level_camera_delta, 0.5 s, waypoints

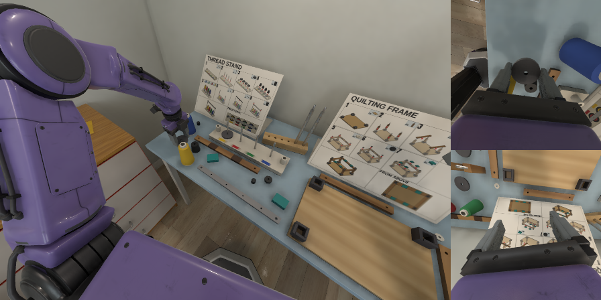R 578 280 193, 0 100 0, -95 0 32, 94. L -197 479 468, 0 100 1, 55 -1 84, 56. Base. Camera 1342, 0 76 64, 100 0 0

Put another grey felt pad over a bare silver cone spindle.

R500500500 L695430515499485500490 B500500500
